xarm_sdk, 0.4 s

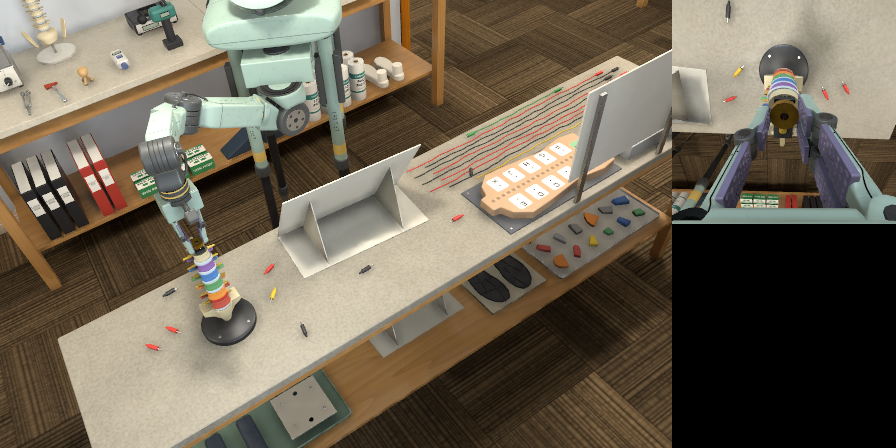R 778 -176 1093, 1 0 -100, 55 -84 0, 27. Base. Camera 1701 242 2039, -70 -7 -71, 1 99 -11
arm.set_servo_cartesian([778.3, -176.0, 1093.0, 179.9, -0.4, 33.2])
arm.set_gripper_position(195)
base.move(0.0, 0.0, 0.0)

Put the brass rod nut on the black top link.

arm.set_servo_cartesian([777.4, -176.7, 1087.2, 180.0, -0.3, 31.4])
arm.set_gripper_position(168)
base.move(0.0, -0.1, 0.0)
